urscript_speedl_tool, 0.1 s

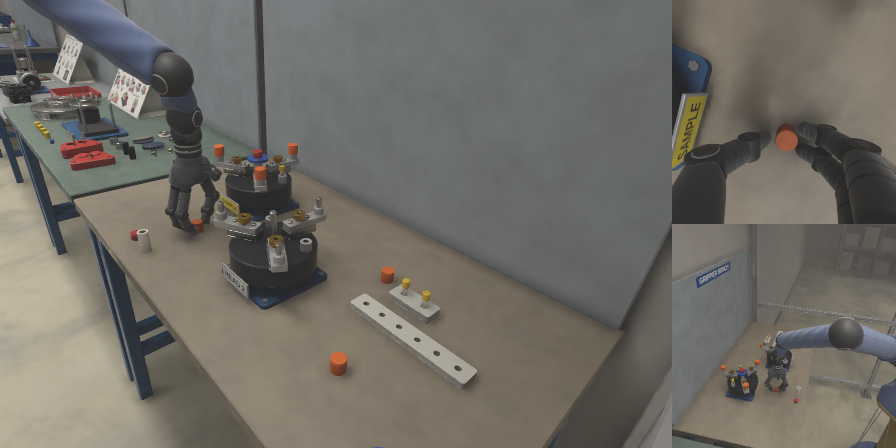R -324 514 919, 0 100 0, -47 0 -89, 32, tips 0 -27 176, 15 27 178, -15 27 178. Base. Camera 540, 2 48 88, 100 -5 0

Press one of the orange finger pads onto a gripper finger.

speedl(in_tool([0.001, 0.001, 0.003, 0.00, 0.00, 0.00]), a=5)
rq_move(213)
set_thumb([0.000, 0.014, 0.000])
set_index([0.000, -0.013, 0.000])
set_middle([0.000, -0.013, 0.000])
set_base([0.000, 0.000, 0.00])
